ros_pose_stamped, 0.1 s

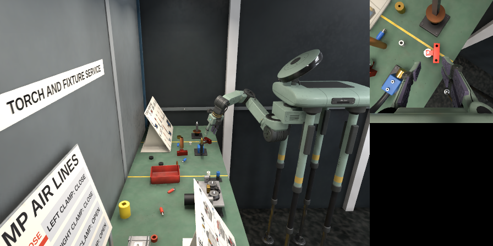R 616 -113 99, 22 -34 -91, -84 -55 0, 48. Base. Camera 784 1391 730, 0 -94 -35, -100 0 -1
pose: {position: {x: 0.6156, y: -0.1126, z: 0.0990}, orientation: {x: 0.860, y: -0.466, z: 0.182, w: 0.099}}
gripper: {position: 0.0483}
base: {forward: 0.0000, left: 0.0000, turn_left: 0.000}

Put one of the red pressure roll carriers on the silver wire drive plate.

pose: {position: {x: 0.6162, y: -0.1262, z: 0.0765}, orientation: {x: 0.851, y: -0.479, z: 0.188, w: 0.106}}
base: {forward: 0.0001, left: 0.0001, turn_left: 0.000}
